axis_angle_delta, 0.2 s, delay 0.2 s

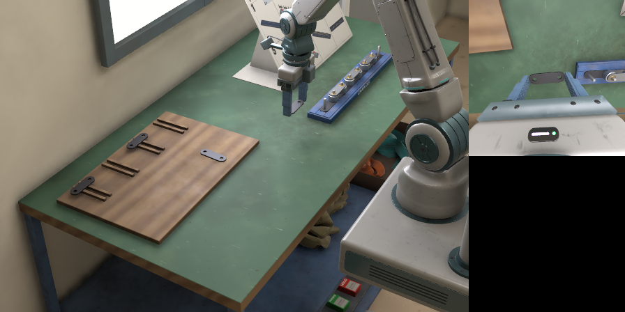R 476 -162 91, 0 1 -100, 2 -100 -1, 74. Base. Camera -254 1257 1058, 44 -69 -58, -85 -53 -2

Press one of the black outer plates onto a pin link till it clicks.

position: -2.0 -9.9 -0.3; rotation: -0.10 0.08 -0.99 1.3; gripper: 6.4
base: 0.0 0.0 0.0
